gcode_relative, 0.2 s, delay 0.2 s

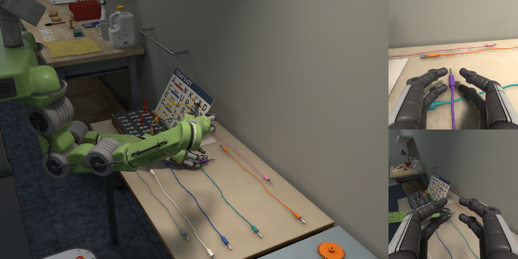R 548 -351 363, 59 76 -28, 79 -61 0, 21, tips 18 -18 147, 18 19 146, -18 18 147, -18 -19 146. L 685 -110 27, 90 -23 -38, -25 -97 0, 21, tips 18 19 147, 18 -19 147, -18 -19 147, -18 19 147. Base. Camera -72 -1489 1051, 40 77 -49, 89 -46 1

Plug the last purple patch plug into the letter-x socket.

T1 G91 G1 X0.0 Y0.0 Z0.0 A0.0 B0.0 C0.0 S20.9
T2 G91 G1 X1.0 Y-0.2 Z-0.4 A0.6 B3.3 C-0.1 S21.8
